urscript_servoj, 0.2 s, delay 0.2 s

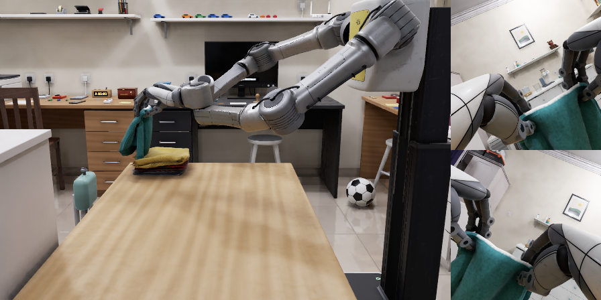R joints 62 46 -86 73 -39 -30 137, 847 -142 981, 63 27 -73, 74 10 67, 4, tips 17 42 133, 24 62 135, 6 62 136, -12 57 132. L joints 50 16 -53 66 -29 -35 89, 847 -32 983, 64 -25 -73, -74 8 -67, 3, tips 17 -43 134, 25 -62 135, 6 -62 136, -11 -57 132. Torso joints 774. Base. Camera 529 1496 1222, 2 -97 -24, -100 -2 0
servoj([1.0878, 0.7999, -1.4954, 1.2733, -0.6792, -0.5171, 2.3993]) # right
rq_move(246) # right
set_thumb([0.017, 0.042, 0.133]) # right
set_index([0.024, 0.062, 0.135]) # right
set_middle([0.006, 0.062, 0.136]) # right
set_ring([-0.012, 0.057, 0.132]) # right
servoj([0.8670, 0.2715, -0.9227, 1.1472, -0.5034, -0.6044, 1.5597]) # left
rq_move(247) # left
set_thumb([0.017, -0.043, 0.134]) # left
set_index([0.025, -0.062, 0.135]) # left
set_middle([0.006, -0.062, 0.136]) # left
set_ring([-0.011, -0.057, 0.132]) # left
set_torso([0.774])
set_base([0.000, 0.000, 0.0000])

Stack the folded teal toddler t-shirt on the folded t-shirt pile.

servoj([1.0399, 0.8257, -1.5062, 1.3599, -0.7178, -0.5955, 2.4015]) # right
rq_move(255) # right
set_thumb([0.018, 0.054, 0.129]) # right
set_index([0.023, 0.054, 0.132]) # right
set_middle([0.006, 0.056, 0.134]) # right
set_ring([-0.011, 0.055, 0.131]) # right
servoj([0.7895, 0.2830, -0.9315, 1.2292, -0.5829, -0.6388, 1.5900]) # left
rq_move(255) # left
set_thumb([0.018, -0.054, 0.130]) # left
set_index([0.024, -0.055, 0.133]) # left
set_middle([0.006, -0.057, 0.134]) # left
set_ring([-0.011, -0.056, 0.132]) # left
set_base([0.000, 0.000, -0.0001])
